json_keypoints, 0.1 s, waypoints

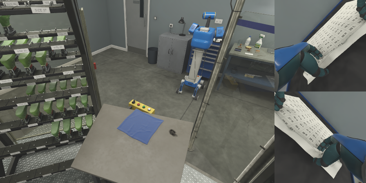R 684 -120 54, 1 0 -100, 100 -1 1, 35, tips 15 24 124, 21 70 125, 4 77 125. L 685 98 55, 0 0 -100, -100 1 0, 50, tips 15 -15 124, 21 -79 126, 4 -80 125. Base. Camera -2975 -603 1116, 66 46 -59, 57 -82 0
{"right": {"points": [683.2, -119.8, 174.3, 656.5, -119.7, 54.2, 711.4, -120.1, 54.5], "thumb": [15.4, 23.7, 123.7], "index": [21.0, 70.4, 125.0], "middle": [4.1, 77.0, 125.1]}, "left": {"points": [684.9, 98.7, 174.9, 650.4, 98.6, 54.8, 720.2, 98.0, 55.0], "thumb": [15.0, -14.7, 124.3], "index": [21.3, -78.6, 125.6], "middle": [4.1, -80.4, 125.5]}, "base": [0.0, 0.0, 0.000]}

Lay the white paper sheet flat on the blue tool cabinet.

{"right": {"points": [682.0, -119.6, 184.3, 655.4, -119.8, 63.9, 712.5, -120.1, 64.8], "thumb": [15.4, 21.7, 123.7], "index": [21.0, 72.3, 125.5], "middle": [4.1, 76.8, 124.7]}, "left": {"points": [685.0, 98.6, 184.9, 649.6, 98.5, 64.8, 721.0, 98.1, 65.0], "thumb": [15.0, -14.3, 124.4], "index": [21.0, -82.1, 125.5], "middle": [4.1, -78.7, 125.5]}, "base": [0.0, 0.1, 0.001]}
